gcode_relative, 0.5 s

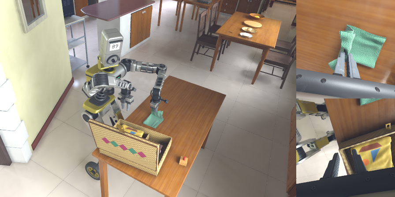R 255 -87 200, 0 0 -100, 100 0 0, 32. L 405 139 93, 0 18 -98, -1 -98 -18, 7. Base. Camera 967 -1192 1287, -35 72 -60, 87 49 8

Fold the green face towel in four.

T2 G91 G1 X0.1 Y-37.2 Z-35.9 A3.6 B-0.3 C0.1 S5.3
